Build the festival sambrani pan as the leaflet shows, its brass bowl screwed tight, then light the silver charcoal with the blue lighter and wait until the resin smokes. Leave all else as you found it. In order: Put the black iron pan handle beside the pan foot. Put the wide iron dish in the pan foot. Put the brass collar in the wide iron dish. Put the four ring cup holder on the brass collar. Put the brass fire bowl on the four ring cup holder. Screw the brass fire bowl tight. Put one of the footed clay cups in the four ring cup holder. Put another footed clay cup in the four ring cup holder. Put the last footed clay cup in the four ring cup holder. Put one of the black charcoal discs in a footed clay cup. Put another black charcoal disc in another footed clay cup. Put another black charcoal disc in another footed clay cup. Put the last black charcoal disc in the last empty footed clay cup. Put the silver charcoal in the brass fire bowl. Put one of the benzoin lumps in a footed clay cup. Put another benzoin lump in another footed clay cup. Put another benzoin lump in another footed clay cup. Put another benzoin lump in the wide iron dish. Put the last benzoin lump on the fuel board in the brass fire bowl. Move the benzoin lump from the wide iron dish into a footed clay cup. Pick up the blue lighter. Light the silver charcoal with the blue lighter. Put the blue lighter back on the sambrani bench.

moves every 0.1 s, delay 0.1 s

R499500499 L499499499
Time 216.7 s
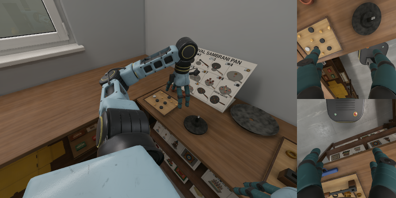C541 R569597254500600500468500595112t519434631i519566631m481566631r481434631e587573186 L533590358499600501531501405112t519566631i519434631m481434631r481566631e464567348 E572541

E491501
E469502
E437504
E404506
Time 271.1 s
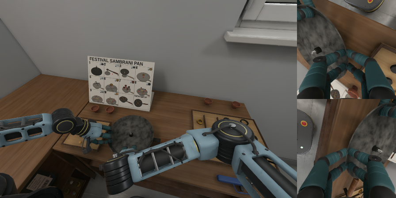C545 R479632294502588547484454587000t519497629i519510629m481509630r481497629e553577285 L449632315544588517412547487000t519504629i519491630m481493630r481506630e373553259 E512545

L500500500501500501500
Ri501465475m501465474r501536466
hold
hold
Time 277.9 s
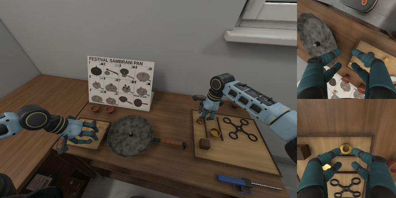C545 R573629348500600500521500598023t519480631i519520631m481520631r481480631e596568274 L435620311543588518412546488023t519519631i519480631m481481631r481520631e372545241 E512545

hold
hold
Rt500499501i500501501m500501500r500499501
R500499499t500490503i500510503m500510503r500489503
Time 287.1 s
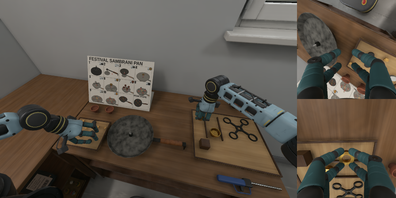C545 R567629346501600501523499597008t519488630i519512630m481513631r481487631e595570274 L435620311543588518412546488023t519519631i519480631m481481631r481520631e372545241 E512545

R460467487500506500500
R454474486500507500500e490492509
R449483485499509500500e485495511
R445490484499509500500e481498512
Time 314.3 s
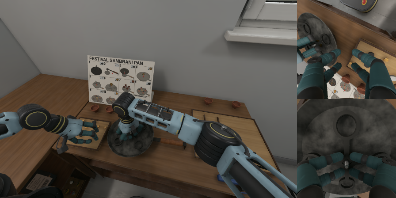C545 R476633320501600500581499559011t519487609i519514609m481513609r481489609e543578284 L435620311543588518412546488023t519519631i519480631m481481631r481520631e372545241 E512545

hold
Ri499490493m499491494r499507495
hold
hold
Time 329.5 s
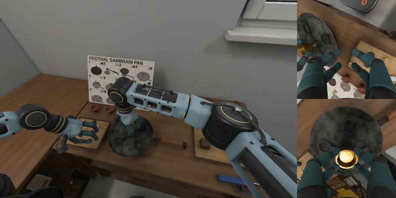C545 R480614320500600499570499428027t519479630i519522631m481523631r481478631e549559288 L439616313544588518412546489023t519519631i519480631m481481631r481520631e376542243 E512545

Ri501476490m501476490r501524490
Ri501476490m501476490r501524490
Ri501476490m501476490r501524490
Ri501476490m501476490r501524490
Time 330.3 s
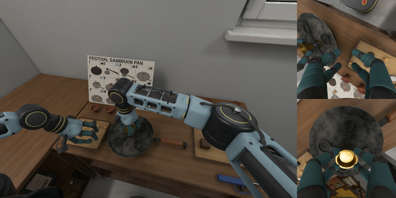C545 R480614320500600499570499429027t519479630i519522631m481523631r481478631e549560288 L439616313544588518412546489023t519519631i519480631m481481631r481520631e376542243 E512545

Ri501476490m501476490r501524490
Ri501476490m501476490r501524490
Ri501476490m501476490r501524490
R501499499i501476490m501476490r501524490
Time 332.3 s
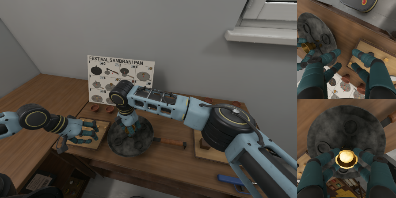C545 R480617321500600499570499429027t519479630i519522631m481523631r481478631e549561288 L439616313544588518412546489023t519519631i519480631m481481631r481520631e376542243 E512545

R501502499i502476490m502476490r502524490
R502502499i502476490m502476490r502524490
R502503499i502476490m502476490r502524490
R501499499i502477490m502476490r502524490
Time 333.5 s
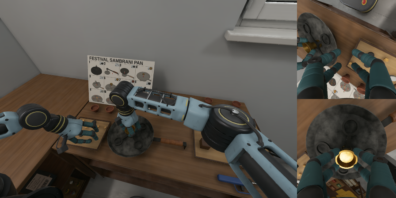C545 R480617321500600499569499428027t519479630i519522631m481522631r481477631e549561288 L439616313544588518412546489023t519519631i519480631m481481631r481520631e376542243 E512545

R501500499500538500500i502477491m502476490r502524490
R501500499500552500500i502477491m502476490r502524490
R501500499500561500500i502477491m502476490r502524490
R501499499500564500500i502477491m502476490r502524490
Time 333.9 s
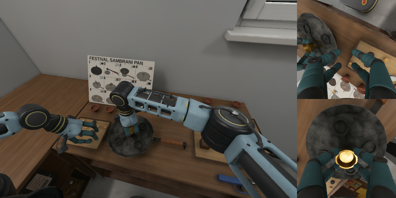C545 R480618321499600499524499403027t519479630i519522631m481522631r481477631e549563288 L439616313544588518412546489023t519519631i519480631m481481631r481520631e376542243 E512545

R501500499500565500500i502477491m502476490r502524490
R501500499500565500500i502477491m502476490r502524490
R501500499500566500500i502477490m502476490r502524490
R501500499500566500500i502477490m502476490r502524490
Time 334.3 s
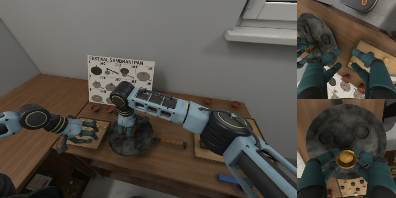C545 R479618321499600500460499408027t519479630i519522631m481523631r481478631e549565287 L439616313544588518412546489023t519519631i519480631m481481631r481520631e376542243 E512545

R501500499500566500500i502477490m502476490r502524490
R501500499500565500500i502477491m502476490r502524490
R502499499500565500500i502477491m502476490r502524490
R502500500500566500500i502477491m502476490r502524490
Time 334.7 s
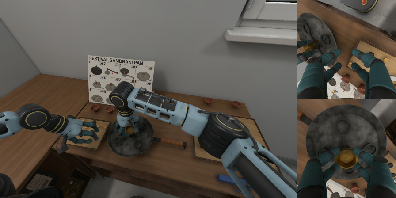C545 R479618321499600501409500460027t519479630i519522631m481523631r481478631e548567287 L439616313544588518412546489023t519519631i519480631m481481631r481520631e376542243 E512545

R502500500500566500500i502477490m502476490r502524490
R502500500500566500500i502477490m502476490r502524490
R502500500500565500500i502477490m502476490r502524490
R502500500500566500500i502476490m502476490r502524490
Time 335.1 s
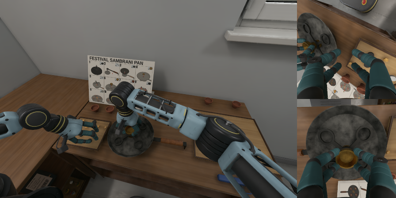C545 R479618322500600501405500533027t519479630i519522630m481523631r481478631e548570286 L439616313544588518412546489023t519519631i519480631m481481631r481520631e376542243 E512545

R502500500500566500500i502476490m502476490r502524490
R502500499500566500500i502476491m502476490r502524490
R502500499500565500500i502477491m502476490r502524490
R502500499501565500500i502477490m502476490r502524490
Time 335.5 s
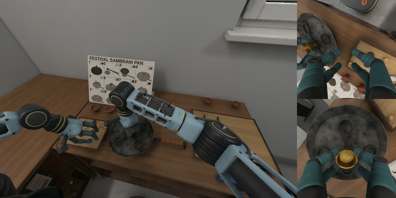C545 R480618322500600500461500592027t519479630i519522630m481522631r481478631e546574284 L439616313544588518412546489023t519519631i519480631m481481631r481520631e376542244 E512545

R502500499501566500500i502477490m502476490r502524490
R502499499500566500500i502477490m502476490r502524490
R502500499500566500500i502477491m502476490r502524490
R502500499500565500500i502477491m502476490r502524490
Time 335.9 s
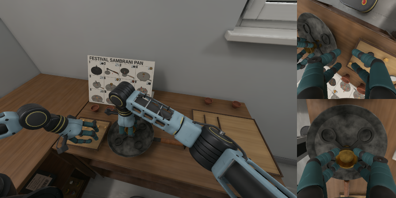C545 R480618322501600500525500597027t519479630i519522630m481522631r481478631e544577282 L439616313544588518412546489023t519519631i519480631m481481631r481520631e376542243 E512545

R502500499501565500500i502477491m502476491r502524490e495506496
R502500499501565500500i502477491m502477491r502524490e497502498
R502499499500566500500i502477491m502477491r502524490e499500500
R502499499500564500500i502477491m502477491r502524490e499500500
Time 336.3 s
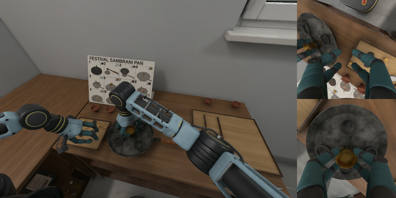C545 R481618322501600500584500554027t519478630i519522630m481522631r481477631e543580281 L439616313544588518412546489023t519519631i519480631m481481631r481520631e376542243 E512545

R502500499500553500500i502477491m502477491r502524490
R502500499500539499500i502477491m502477491r502524490e499499500
R502500499500523499500i502477491m502477491r502524490
Ri502477491m502477491r502524490
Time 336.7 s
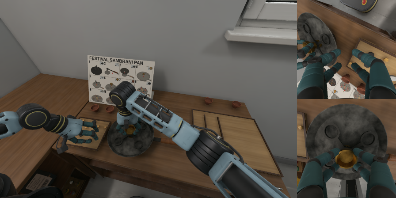C545 R481618321500600499600499497027t519478630i519522630m481522630r481477631e542580281 L439616313544588518412546489023t519519631i519480631m481481631r481520631e376542243 E512545

Ri502477491m502477491r502524490
Ri502477491m502477491r502524490
Ri502478491m502477491r502524490
Ri502478491m502477491r502524490
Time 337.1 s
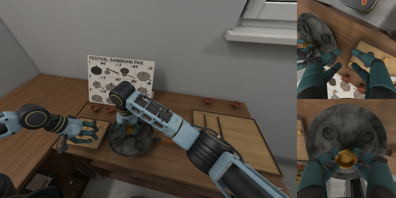C545 R481618321501600499600499493027t519478630i519522630m481522630r481477631e542580281 L439616313544588518412546489023t519519631i519480631m481481631r481520631e376542243 E512545

R501499499500500500500i502478491m502477491r502524490
Ri502477491m502477491r502524490
Ri502477491m502477491r502524490
Ri502477491m502477491r502524490
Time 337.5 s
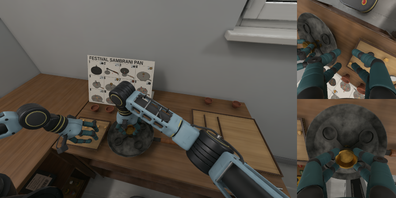C545 R480618321501600499600499493027t519478630i519522630m481522631r481477631e542580281 L439616313544588518412546489023t519519631i519480631m481481631r481520631e376542243 E512545

R501499499500500500500i502478491m502477491r502524490
Ri502478491m502477491r502524490
Ri502477491m502477491r502524490
Ri502477491m502477491r502524490
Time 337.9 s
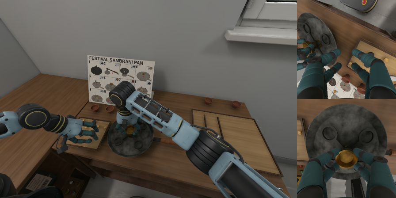C545 R480618321500600499600499492027t519478630i519522630m481522631r481477631e542580281 L439616313544588518412546489023t519519631i519480631m481481631r481520631e376542243 E512545

Rt499509497i502484494m502483494r502518494
Rt500503500i501495499m501495499r501505499
Rt500499500i500501500m500501500r500499500
Rt500497500i500503500m500503500r500497500
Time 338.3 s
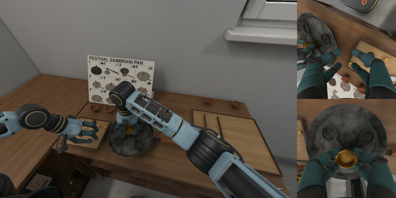C545 R480617321500600499600499493029t519477631i519522631m481523631r481476631e542580281 L439616313544588518412546489023t519519631i519480631m481481631r481520631e376542243 E512545

Rt500495500i500505500m500505500r500495500
Rt500488500i500511500m500511500r500489500
Rm500511500r500489500
Rt500494500i500507500m500506500r500494500
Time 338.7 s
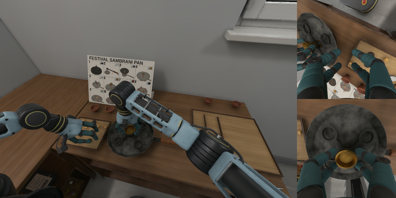C545 R480617321501600499600499493044t519469631i519530631m481530631r481469631e542580281 L439616313544588518412546489023t519519631i519480631m481481631r481520631e376542243 E512545

Rr500499500
hold
R501500499500497500500
R501500498501487500500e504493505
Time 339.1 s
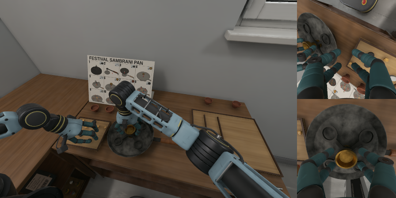C545 R480617321501600499600499493052t519466631i519534631m481534631r481465631e542580281 L439616313544588518412546489023t519519631i519480631m481481631r481520631e376542243 E512545

R501500498501474500500e509484510
R501500498500457500500e513474514
R501500499500444500500e511475512
R501500499499436500500e507480509
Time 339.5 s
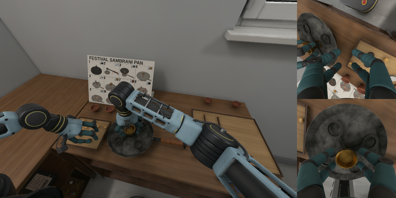C545 R480618321501600500597499525052t519466631i519534631m481534631r481466631e545576283 L439616313544588518412546489023t519519631i519480631m481481631r481520631e376542243 E512545

R501499499499432501500e505486505
R502499499499431501500
R501499499500431501500
R501499499500431500500
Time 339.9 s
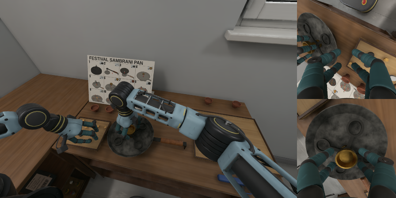C545 R480618322501600500552499585052t519466631i519534631m481534631r481466631e547570286 L439616313544588518412546489023t519519631i519480631m481481631r481520631e376542243 E512545

R501499499500430500500
R501499499500430500500
R501499499500430500500e501491503
R501499499500431500500e501490503
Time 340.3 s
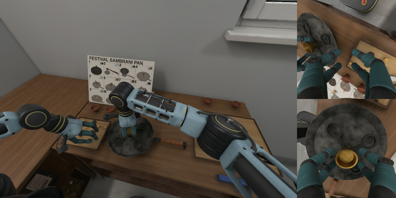C545 R480618322500600501475499597052t519466631i519534631m481534631r481466631e548568286 L439616313544588518412546489023t519519631i519480631m481481631r481520631e376542243 E512545

R501499499500431500500e501491502
R501499499500431500500e500492502
R501499499500430500500
R501500499500430500500
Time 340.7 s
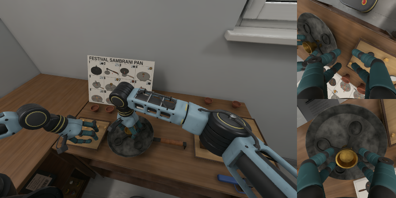C545 R479618322500600501414499551052t519466631i519534631m481534631r481466631e549565287 L439616313544588518412546489023t519519631i519480631m481481631r481520631e376542243 E512545

R501499499500430500500
R501499499500431500500
R501499499500431500500
R501500499500431500500
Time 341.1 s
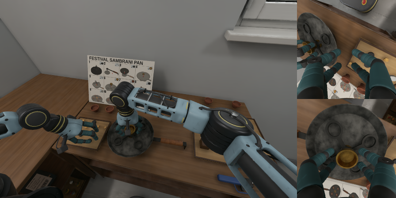C545 R479618321499600500406499465052t519466631i519534631m481534631r481466631e549564287 L439616313544588518412546489023t519519631i519480631m481481631r481520631e376542243 E512545

R501500499500430500500e498493501
R501499499500430500500e498492501
R500499498500430500500e498492501
R500499499501431500500
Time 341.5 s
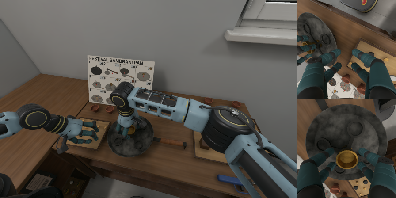C545 R475622320499600499452499412052t519466631i519534631m481534631r481466631e545566288 L435620311543588518412546488023t519519631i519480631m481481631r481520631e372545241 E512545

R501499498501431500500
R501499499501431500500
R501499499500433500500
R500500499500445500500
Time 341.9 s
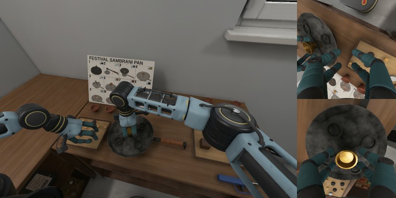C545 R480618320500600499527500404052t519466631i519534631m481534631r481466631e549561288 L439616313544588518412546489023t519519631i519480631m481481631r481520631e376542243 E512545

R500500499500460500500
R501499499500477500500
R501499499
hold
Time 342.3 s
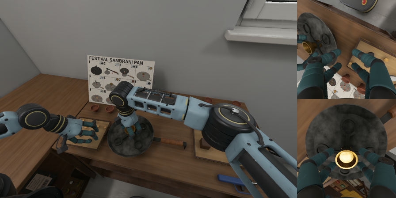C545 R480618320500600499565499424052t519466631i519534631m481534631r481466631e549560288 L439616313544588518412546489023t519519631i519480631m481481631r481520631e376542243 E512545

hold
hold
Rt500501500i500499500m500499500r500501500
Rt500505500i500495500m500495500r500505500
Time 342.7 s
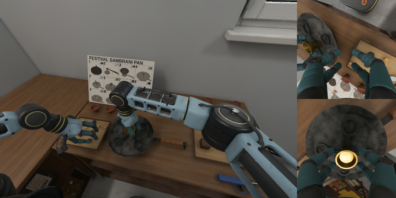C545 R480618321500600499566499425052t519466631i519534631m481534631r481466631e549560288 L439616313544588518412546489023t519519631i519480631m481481631r481520631e376542243 E512545

hold
Rt500505500i500495500m500495500r500505500
Rt500505500i500496500m500495500r500505500
Rt500505500i500495500m500495500r500505500
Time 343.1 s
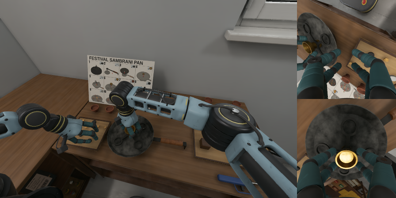C545 R480618321500600499566499425042t519471631i519530631m481530631r481470631e549560288 L439616313544588518412546489023t519519631i519480631m481481631r481520631e376542243 E512545

Rt500505500m500495500r500505500
Rt500505500i500496500m500495500r500505500
Rt500505500i500496500m500495500r500505500
Rt499500500i500496500m500501500r500501500
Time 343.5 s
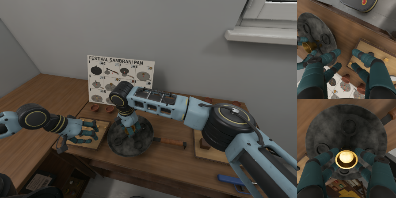C545 R480618321500600499566499425032t519476631i519525631m481525631r481475631e549560288 L439616313544588518412546489023t519519631i519480631m481481631r481520631e376542243 E512545

Ri500499501m500501500
Rt500507498i500491498m500489497r500511497
Rt500514496i500483494m500479493r500521493
Rt500513496m500481494r500520493
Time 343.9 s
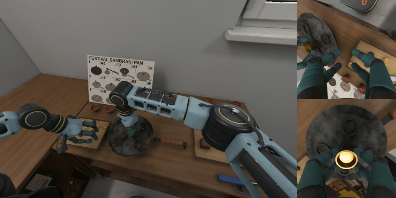C545 R480618321500600499566499425028t519478631i519522631m481524631r481477631e549560288 L439616313544588518412546489023t519519631i519480631m481481631r481520631e376542243 E512545

R501499498
R501499498500507500500r500518494
R501499498500518500500m500482494e499498500
R501499498500534500500t500513496i500482494m500479493r500520493e499498500
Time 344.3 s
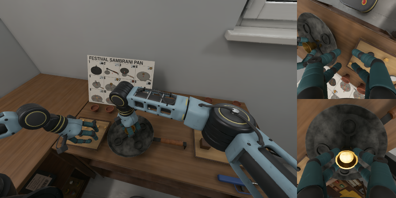C545 R480618320500600499563499423028t519478631i519522631m481524631r481477631e549560288 L439616312544588518412546489023t519519631i519480631m481481631r481520631e376542243 E512545

R501499498501550500500t500514495i500480492m500477491r500523491
R501499498501561500500t500516494i500478491m500475490r500525490
R501499498500567500500m500476491
R501499499500570500500t499515495
